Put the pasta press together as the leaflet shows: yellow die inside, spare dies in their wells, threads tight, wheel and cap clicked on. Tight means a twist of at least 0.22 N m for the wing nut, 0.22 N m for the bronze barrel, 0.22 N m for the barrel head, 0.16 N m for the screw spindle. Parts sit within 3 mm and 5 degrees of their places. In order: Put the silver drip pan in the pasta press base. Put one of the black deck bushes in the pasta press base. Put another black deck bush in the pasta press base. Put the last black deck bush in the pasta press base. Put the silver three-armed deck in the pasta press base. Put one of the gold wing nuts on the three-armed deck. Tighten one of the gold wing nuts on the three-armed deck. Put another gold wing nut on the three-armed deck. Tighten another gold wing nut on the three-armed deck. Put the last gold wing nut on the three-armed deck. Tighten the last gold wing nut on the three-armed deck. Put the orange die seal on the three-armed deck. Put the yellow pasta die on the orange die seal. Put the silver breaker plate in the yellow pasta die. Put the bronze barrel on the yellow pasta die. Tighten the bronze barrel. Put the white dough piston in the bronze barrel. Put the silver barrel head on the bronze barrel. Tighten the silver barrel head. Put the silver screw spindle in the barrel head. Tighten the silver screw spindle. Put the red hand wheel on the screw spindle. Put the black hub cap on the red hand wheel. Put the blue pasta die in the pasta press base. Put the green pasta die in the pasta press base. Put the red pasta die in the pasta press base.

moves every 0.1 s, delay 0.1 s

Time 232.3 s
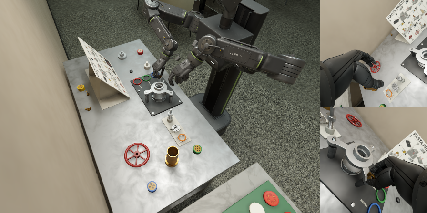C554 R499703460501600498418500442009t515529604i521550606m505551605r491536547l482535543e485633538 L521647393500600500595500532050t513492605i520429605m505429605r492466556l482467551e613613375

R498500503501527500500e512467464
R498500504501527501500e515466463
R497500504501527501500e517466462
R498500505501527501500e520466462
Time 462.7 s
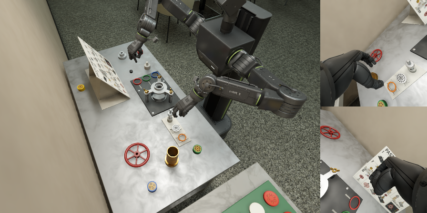C554 R465666454500600498420499441000t518537568i514541605m505536562r492534556l481532550e497614543 L526681372499600500592501539047t513490605i520432605m505431605r492466556l482467550e619636353

R459489546501506500500e503516527 L510552486499495499500t500491500i500507500m500507500e507526497
R459490546501506500500e500521524 L508553488500496500500t500497500i500505500m500505500e503522498
R458490545501506500500 L506552490500496500500t500495500i500507500m500507500e500521498
R458490545500507500500 L505549492500497500500t500496500i500506500m500508500
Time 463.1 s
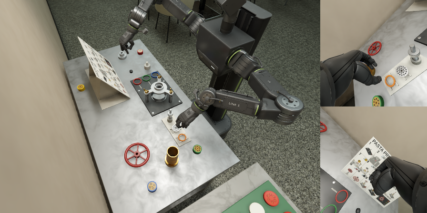C554 R452662468500600499416500446000t518537568i514541605m505536562r492534556l481532550e498619552 L529698367499600500590501544028t513480605i520440606m505440605r492466556l482467550e622645352

R459488545500507501500 L504543493500497500500t500495500i500506500m500506500
R460487545500507501500 L503535494t500495500i500506500m500506500
R460487545501506501500 L502527496t500495500i500506500m500506500
R460488545501506500500e500504505 L501517498t500495500i500506500m500506500
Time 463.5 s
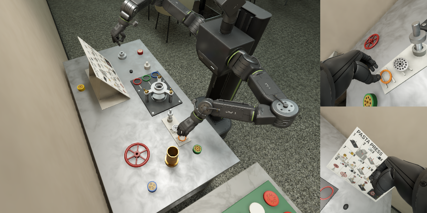C554 R437658484500600499412500453000t518537568i514541605m505536562r492534556l481532550e499625559 L530713364500600500588500547014t513474605i520448606m505449606r492466556l482467550e621651352

R460489543500506500500e499502501 Lt500494500i500506500m500506500
R463489540500506500500e498500499 L501502500t500494500i500506500m500506500
R468490536500505501500e497501497 Lt500494500i500506500
R475491529501504501500 Lt500496499i500503499m500502499
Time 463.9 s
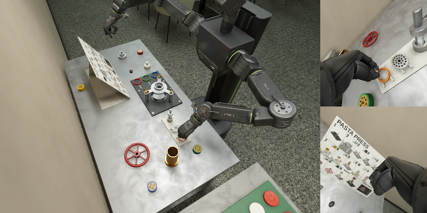C554 R425655498501600499409500458000t518537568i514541605m505536562r492534556l481532550e499626559 L530717363500600500588500547000t513468605i520455606m505456606r492466556l482467550e620651352

R481494522501503501500 L501500501500499500500t500493497i499505498m500504498r500500499l501500499
R489496513 Lt501488496i498507498m499506497r500500497l501500498
R495497507 Lt501484494i498508497m499508496
Li498508497l501500498
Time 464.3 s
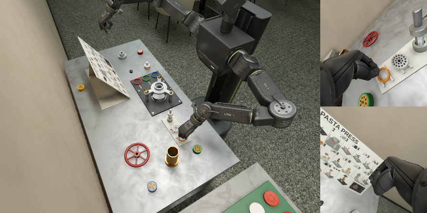C554 R418653505501600499408500461000t518537568i514541605m505536562r492534556l481532550e498626558 L530717363500600500588500548000t513464604i520458605m505459605r492466554l482467549e620651352

L501499500r500500498l500500498
Lr500500498l500500498
Lr500500498l500500498
L500501500r500500498l500500498
L500504500r500500498
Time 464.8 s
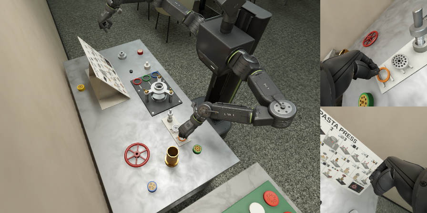C554 R418653505500600500408500461000t518537568i514541605m505536562r492534556l481532550e498626558 L530717363500600500588500548000t513462604i520458605m505459604r492466551l482467546e620651351

L500509500r500500498l500499498e497506499
L500513500r500499498e496508499
L499515500e495509498
R501499500 L499515501l500499499
